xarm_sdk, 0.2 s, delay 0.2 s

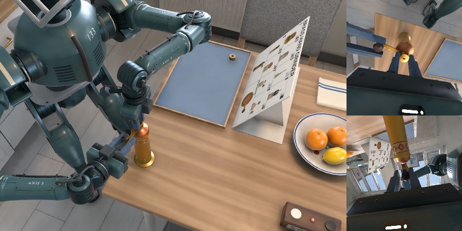R 414 -50 971, -30 93 -21, -95 -31 0, 25. L 395 13 982, -1 0 -100, -46 89 0, 23. Base. Camera 911 -320 1843, -43 40 -81, 68 73 0
right.set_servo_cartesian([414.0, -50.4, 970.9, 179.7, 78.1, -72.4])
right.set_gripper_position(196)
left.set_servo_cartesian([394.8, 12.5, 981.9, 179.8, -0.2, -152.6])
left.set_gripper_position(181)
base.move(0.0, 0.0, 0.0)

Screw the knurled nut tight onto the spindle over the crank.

right.set_servo_cartesian([414.4, -50.6, 971.4, 179.8, 78.1, -72.3])
right.set_gripper_position(193)
left.set_servo_cartesian([394.5, 12.3, 981.9, 179.8, -0.2, -159.5])
left.set_gripper_position(105)
base.move(0.1, -0.2, 0.0)
